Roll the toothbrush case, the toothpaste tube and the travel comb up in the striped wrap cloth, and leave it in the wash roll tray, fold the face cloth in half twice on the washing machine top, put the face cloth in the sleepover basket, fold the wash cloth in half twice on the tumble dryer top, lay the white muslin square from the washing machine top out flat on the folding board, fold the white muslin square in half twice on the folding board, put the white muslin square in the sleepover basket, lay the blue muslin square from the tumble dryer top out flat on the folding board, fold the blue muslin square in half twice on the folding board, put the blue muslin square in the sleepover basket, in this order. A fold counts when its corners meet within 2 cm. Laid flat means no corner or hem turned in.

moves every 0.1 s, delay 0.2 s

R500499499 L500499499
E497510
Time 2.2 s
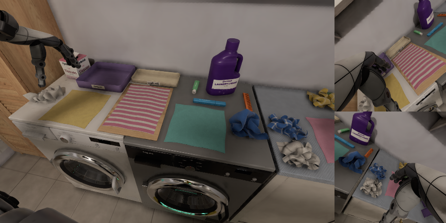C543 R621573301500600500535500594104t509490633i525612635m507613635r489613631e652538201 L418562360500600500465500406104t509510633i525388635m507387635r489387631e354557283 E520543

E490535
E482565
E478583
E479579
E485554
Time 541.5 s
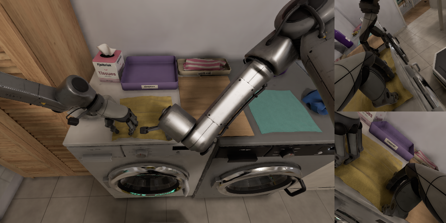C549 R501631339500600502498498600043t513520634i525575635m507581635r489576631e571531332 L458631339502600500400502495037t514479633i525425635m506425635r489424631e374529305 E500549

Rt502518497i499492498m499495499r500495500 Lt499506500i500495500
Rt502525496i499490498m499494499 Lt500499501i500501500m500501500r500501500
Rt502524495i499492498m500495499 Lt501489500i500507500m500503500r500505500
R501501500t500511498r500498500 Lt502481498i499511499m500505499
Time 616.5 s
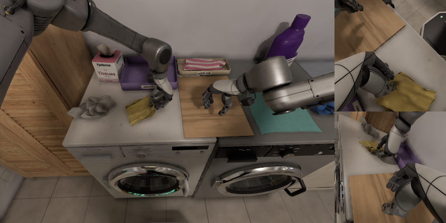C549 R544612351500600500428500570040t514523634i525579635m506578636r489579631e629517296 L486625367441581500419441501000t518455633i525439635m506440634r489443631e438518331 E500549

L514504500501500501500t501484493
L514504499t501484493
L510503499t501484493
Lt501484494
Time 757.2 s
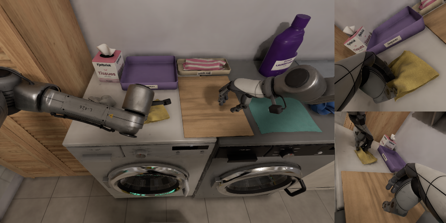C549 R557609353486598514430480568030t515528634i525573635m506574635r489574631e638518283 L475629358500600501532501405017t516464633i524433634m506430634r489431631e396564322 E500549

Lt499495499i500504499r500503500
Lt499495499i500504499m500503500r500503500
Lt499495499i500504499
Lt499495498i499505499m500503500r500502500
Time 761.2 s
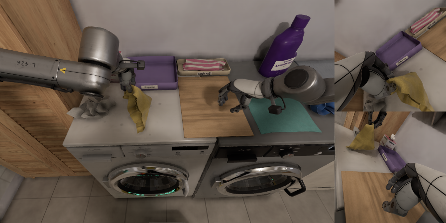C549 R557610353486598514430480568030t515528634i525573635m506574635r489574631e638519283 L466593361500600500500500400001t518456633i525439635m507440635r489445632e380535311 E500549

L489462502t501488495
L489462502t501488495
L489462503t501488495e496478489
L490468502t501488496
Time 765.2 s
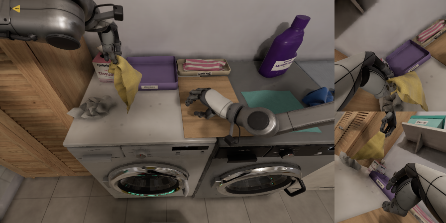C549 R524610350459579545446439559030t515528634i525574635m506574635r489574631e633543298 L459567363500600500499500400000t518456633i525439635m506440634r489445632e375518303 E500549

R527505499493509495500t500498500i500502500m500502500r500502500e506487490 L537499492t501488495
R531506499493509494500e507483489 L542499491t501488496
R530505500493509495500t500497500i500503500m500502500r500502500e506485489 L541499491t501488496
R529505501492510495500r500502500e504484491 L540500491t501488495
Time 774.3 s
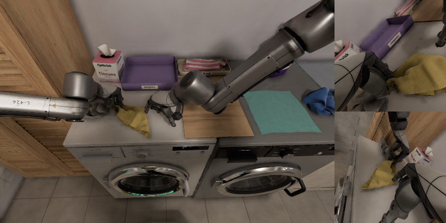C549 R492621347495600503416494554074t509490633i516612634m506547584r489543576e585517326 L446628367500600500470500405000t518456633i525439636m506441635r489445632e366547298 E500549

Lt501487495
Lt501487495
Lt501487495
Lt501487495
Lt501487495
Lt501487495
Lt501487495
Lt501487495
Lt501487495
Lt501487495
Lt501487495
Lt501487495
Lt501487495
Lt501487495
Lt501487495
Lt501487495
Lt501487495
Lt501487495
Rt500502501i500498501 Lt501487495
R503499498t500504501i500494502 L503499497t501487495
R507499498501500501500t500508502i500489503m500500498r500500498 L505498494t501487495
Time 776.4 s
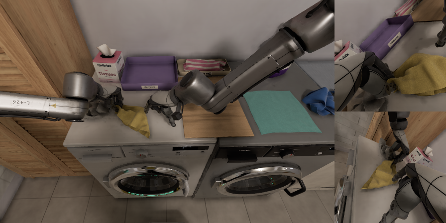C549 R492621347495600503416494554074t509490633i516612634m506547581r489544572e585517326 L446628367500600500470500405000t518456633i525439636m506441635r489445632e367547298 E500549

R509499498501500502500t500500501i500497500m500500499r500499500 L506498492t501487495
R510499497501500502500t500501499i500498499 L507499491t501487495
R510499497501500502500t501503500i500500499m500500501r500500501 L507499492t501487495
R509500498501500502500t501507500i500496500 L506499492t501487495
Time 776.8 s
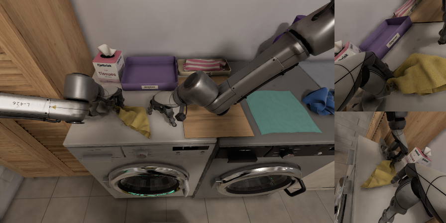C549 R494621347494600504416492554065t509494634i516604636m506547579r489543571e588518325 L447628365500600500470500405000t518456633i525439636m506441635r489445632e367547298 E500549

R509499498501500502500t502508500i500493500 L506499491t501487495
R509499497501500502500t502509500i500491500 L506499491t501487495
R509499497502500502500t502509500i500490500 L506499492t501487495
R509499497t502509500i500495500 L506499492t501487495
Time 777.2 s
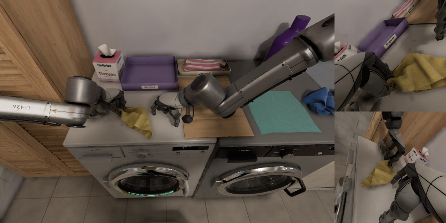C549 R498621346491599506416489554054t511503634i517598636m506547580r489543572e594521324 L450628361500600500470500405000t518456633i525439636m506441635r489445632e367548299 E500549

R509499498501500502500t502509500i500495500 L506500493t501487495
R509499498501500502500t502509500i500495500 L505501496501500500500t501487495
R512499498502500503500t502509500i500492500 L505502500t501487495
R515500498503500504500t501508500i499491500e524515490 L504503503502500499500t501487495
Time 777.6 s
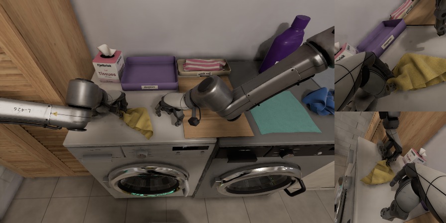C549 R501620345488599508417486554038t513514634i517590636m506547580r489543572e600524322 L452628359500600500470500405000t518456633i525439636m506441635r489445632e367549299 E500549

R518500498503500506500t501507500i499490500e530519486 L503504506502500499500t501487495
R519500498503500506500t501507500i500495500 L503504506502500499500t501487495
R515500499503500504500t500501500i500494500 L503502504t501487495
Rt500503500i500495500 L501501501501500500500t501487495
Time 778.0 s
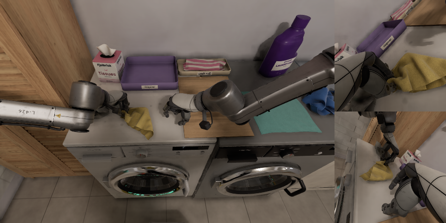C549 R507620345482598512418479553023t514524634i516579636m506547580r489543572e610529317 L453630361501600502470502405000t518456633i525439636m506441635r489445632e368552300 E500549

Rt500503499i500493499m500500499r500500499 Lt501487495
Rt501511497i501488497m500500497r500500497 Lt501487495
R500499499t500501500i500498500m500501500r501500500 Lt501487495
Ri500503501r500500501 Lt501487495
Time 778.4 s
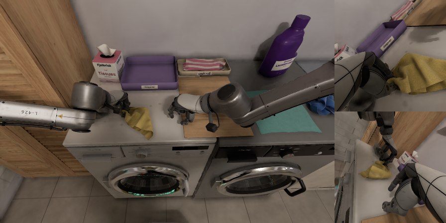C549 R510620345480597514418476552016t515528634i516573635m507546579r489543571e615533314 L454630362501600503470504405000t518456633i525439636m506441635r489445632e368553300 E500549

Lt501487495
R501498498m500500501 Lt501487495
Lt501487495
Lt501487495
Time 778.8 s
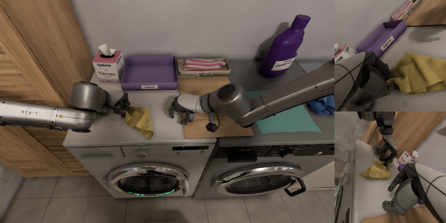C549 R510620345480597514418476552016t515528634i517573636m507547580r489543571e615533314 L454630362501600503470504405000t518456633i525439636m506441635r489445632e368553300 E500549

Lt501487495
Lt501487495
Lt501487495
L500501499t501487495
L500503499t501487495
L500503500t501487495
L501503500t501487495
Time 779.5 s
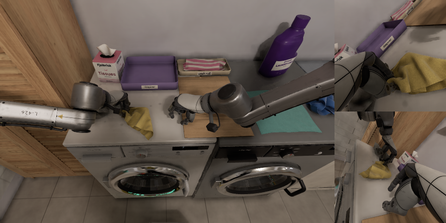C549 R510620345480597514418476552016t515528634i517573636m507547580r489543571e616533314 L453631362501600503470504405000t518456633i525439636m506441635r489445632e368553300 E500549

Lt501487495
Lt501487495
L500502499t501488495
Lt501488495
Lt501488495
Lt501487495
Lt501487496
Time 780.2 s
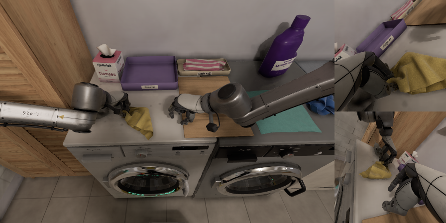C549 R510620345480597514418476552016t515528634i517573636m507547580r489543571e616533314 L453631362501600503470504405000t518456633i525439636m506441635r489445632e368554301 E500549

Lt501487496
Lt501487495
Lt501488495
Lt501488495
L501502500t500492497i499508497m500502499r500498500
L501502501t499501500i500502499m500498500r500494500
L501502502t499507502i500497500m500495501r500492499
L501502502r500493500
L501502502t498510501i500493500m500493500r500492500
L501502502t499507501i500497500m500498500r500497500
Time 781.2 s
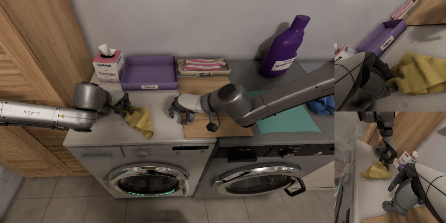C549 R510620345480597514418476552016t515528634i517573636m507547580r489543571e616533314 L454631363501600503470504405005t517459633i525438635m506438635r489438631e368554301 E500549

L501502502t498510501i500496500m500496500r500496500
L500502502t498509501
L500502502t498513501i500495500m500495500r500494500
L500502501t498510501i500498500m500498500r500498500
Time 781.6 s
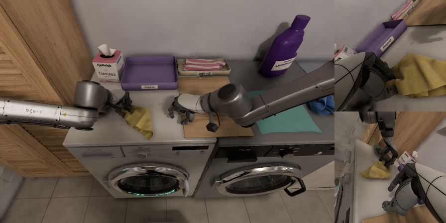C549 R510620345480597514418476552016t515528634i517573636m507547580r489543571e615533314 L454631364501600503470503405016t516465634i525433635m506433635r489433631e369554302 E500549

L501502501t498511501i500496500m500495500r500495500
L501501501m500497500r500497500
L501502502t498509500i500494500m500494500r500494500
L501502502t499506500i500497500m500497500r500498500
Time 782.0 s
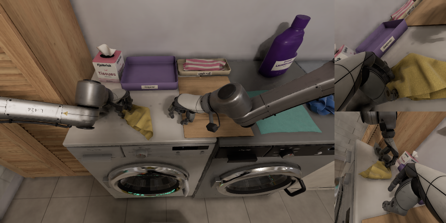C549 R510620345480597514418476552016t515528634i517573636m507547580r489543571e616533314 L455631366501600503470503405030t514475634i525428635m506428635r489427631e370554302 E500549

L501502502t499508500i500495500m500495500r500495500
Lt499506500r500497500
L500502501t499508500i500494500m500494500r500494500
L501502502t499506500i500497500m500496500r500497500
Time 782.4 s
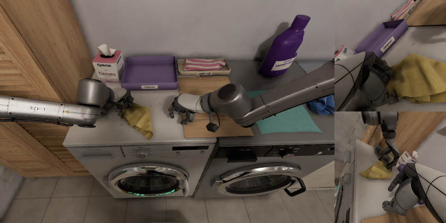C549 R510620345480597514418476552016t515528634i517573636m507547580r489543571e615533314 L455632367501600503470503405041t513481634i525423635m506423635r489422631e370554303 E500549

L501502502t499508500i500495500m500494500r500495500
L501502501i500496500r500496500
L500502500
Lt499503500
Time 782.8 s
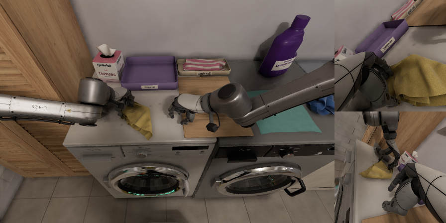C549 R510620345480597514418476552016t515528634i517573636m507547580r489543571e615533314 L456632368501600503470503405052t513486634i525418635m506417635r489417631e371554304 E500549

Lt500502500
Lt500496500i500502500m500501500r500503500
Lt501490500i500504500m500502500r500506500
Lt501488500i500505500
Lt501490500m500502500r500504500
L500499500500500500500t500495500i500502500m500502500r500503500
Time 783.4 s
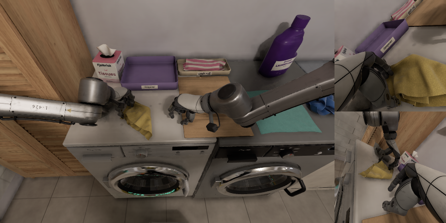C549 R510620345480597514418476552016t515528634i517573636m507547580r489543571e615533314 L456632368501600503470503405052t513485634i525418635m506417635r489418631e371554304 E500549

L500489500501500500500t500499500m500501500r500501500
L501478499t500502500r500499500
L497474494m500499500r500499500
L490479489499500500500t500496500i500502500m500501500r500503500
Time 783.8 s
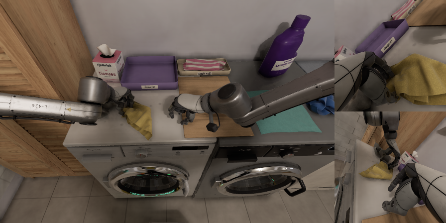C549 R510620345480597514418476552016t515528634i517573636m507547580r489543571e616533314 L455630368501600503470503405040t514476634i525421635m506419635r489422631e371553304 E500549

R500499499 L486483486498500500500t500501500i500500501m500500501r500501500
L486486485497500500500t500498500i500503500m500503500r500503500
L490490490t500497500i500504500m500505500r500503500
Lm500505500
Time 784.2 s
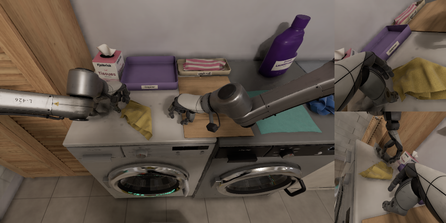C549 R510620345480597514418476552016t515528634i517573636m507547580r489543571e616533314 L452621365501600502470503405039t514476634i525422636m506419635r489423631e367547300 E500549

Lm500505500r500501500
L501500499t500497500i500503500m500501500
Lt500501500i500501500
Lt500501500m501500500
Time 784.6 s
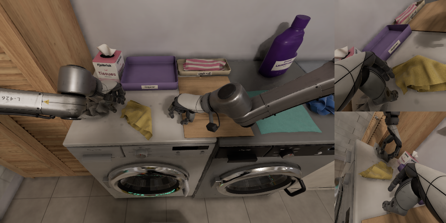C549 R510620345480597514418476552016t515528634i517573636m507547580r489543571e616533314 L449619362501600501470501405032t515473634i525426636m506425635r489426631e365544297 E500549

L500499498t500500501i500499500m500501500
L500498498t500499500m500502500
Lt500499500
L500499499
hold
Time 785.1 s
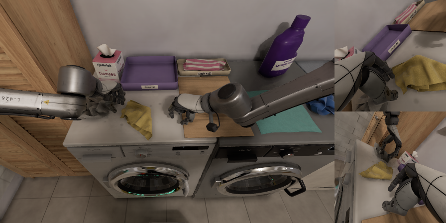C549 R510620345480597514418476552016t515528634i517573636m507547580r489543571e616533314 L449619362501600500470501405031t515473634i525427636m506426635r489426631e365544297 E500549

hold
L502505500502495500500t500498500i500501500m500502500r500502500
L504512501503490500500t500496500i500503500m500501500r500504500e507516510
L504515501504487500500t500499500i500502500r500501500e509520511
L504516500504487500500t500498500i500503500m500503500r500502500
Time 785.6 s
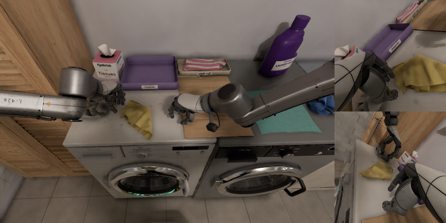C549 R510620345480597514418476552016t515528634i517573636m507547580r489543571e616533314 L450621362501600502475502403028t515472634i525427636m506428635r489427631e365545297 E500549

L503518500503491500500t500496499i500503499m500502500
L503520500501495500500t500499500i500501500m500501500r500501500
L501514499t500499500i500501500r500501500
Lt500495499i500504499m500502499r500506500
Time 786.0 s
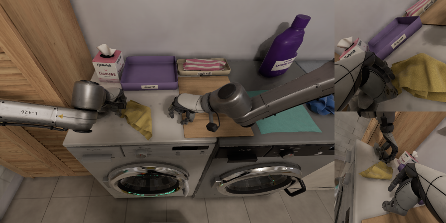C549 R510620345480597514418476552016t515528634i517573636m507547580r489543571e615533314 L451628363501600506490506401021t516468634i525431635m506430635r489429631e368553301 E500549

Lt500501500i500501500m500501500r500501500
Lt500497500i500502500m500501500r500503500
Lt500496499i500501500m500501500r500503500
Lt500497500
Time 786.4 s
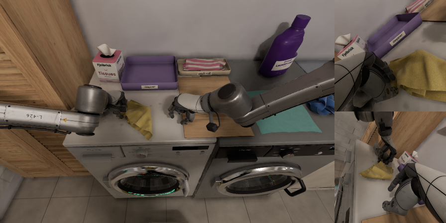C549 R510620345480597514418476552016t515528634i517573636m507547580r489543571e616533314 L451631363501600506491506401019t516467634i525433635m506431635r489432631e369557301 E500549

L501501500r500503500
L501503500t499501500
L500504499t499501500r500502500
L500503499t499502500
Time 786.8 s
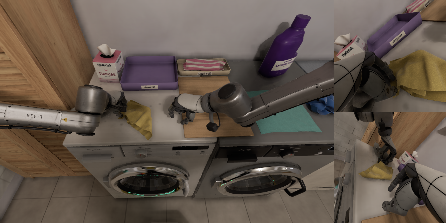C549 R510620345480597514418476552016t515528634i517573636m507547580r489543571e616533314 L451631363501600506491506401015t516464634i525434635m506432635r489436631e369557301 E500549

L500504499i500499501
L500503499
hold
hold
L500502499t499502501
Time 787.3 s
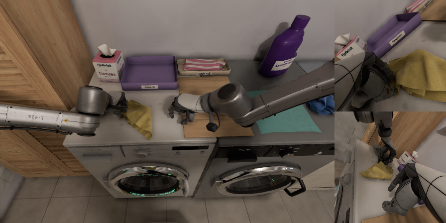C549 R510620345480597514418476552016t515528634i517573636m507547580r489543571e615533314 L451632364501600506491507401015t516464633i524435635m506432635r489438631e369558302 E500549

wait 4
L500502500501500500500i500498500r500497500
L500502501t500500501i500499501m500502501r500496500
L500503501501499500500t500498500i500501500m500500501r500499500
L500503501t501491497i500506498m500502499r500503500
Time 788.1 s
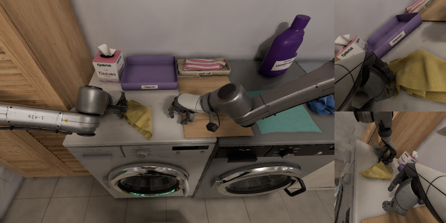C549 R510620345480597514418476552016t515528634i517573636m507547580r489543571e615533314 L451631364501600507491507401016t516465634i524434635m506432635r489436631e369558301 E500549

L500502501501500500500t501484495i499510497m500504498r500505500
L500502502t501486495m500505498r500503500
L500501501502500500500t500491497m500503499
L500501500t500493498
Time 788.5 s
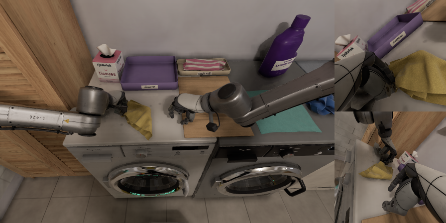C549 R510620345480597514418476552016t515528634i517573636m507547580r489543571e615533314 L451632365501600508491508401001t518455631i524440634m506435634r489439631e370558301 E500549

Lt500493498i499505498m500501500r500501500
L499502499t500492497i499506498
Lt500492497m500501500
L500503499t500492497m500501500r500501500
Lt500492497
